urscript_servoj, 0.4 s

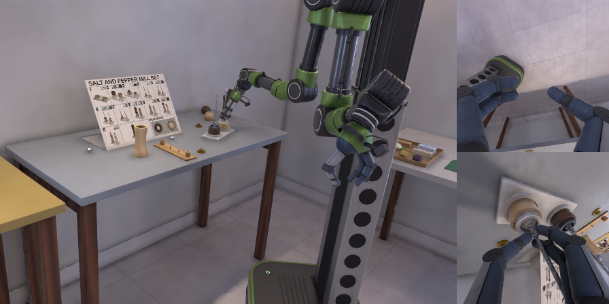R joints 52 0 96 7 -63 -137, 423 -512 87, 44 33 -83, -13 94 31, 2, tips 0 -10 146, 12 14 147, -12 5 145. L joints 94 -7 131 36 -101 130, 120 552 233, 0 0 -100, 87 50 0, 42, tips 0 30 129, 12 -29 131, -12 -29 131. Torso joints 732. Base. Camera 418 1408 605, -2 -94 -35, -100 -1 9
servoj([0.9058, -0.0070, 1.6769, 0.1292, -1.1034, -2.3854]) # right
rq_move(251) # right
set_thumb([0.000, -0.010, 0.146]) # right
set_index([0.012, 0.014, 0.147]) # right
set_middle([-0.012, 0.005, 0.145]) # right
servoj([1.6472, -0.1212, 2.2813, 0.6342, -1.7706, 2.2716]) # left
rq_move(171) # left
set_thumb([0.000, 0.030, 0.129]) # left
set_index([0.012, -0.029, 0.131]) # left
set_middle([-0.012, -0.029, 0.131]) # left
set_torso([0.732])
set_base([0.000, 0.000, 0.0000])

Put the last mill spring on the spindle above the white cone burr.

rq_move(229) # right
set_thumb([0.000, -0.017, 0.146]) # right
set_index([0.012, 0.020, 0.147]) # right
set_middle([-0.012, 0.013, 0.145]) # right
set_middle([-0.012, -0.028, 0.131]) # left
set_base([0.000, 0.000, 0.0002])
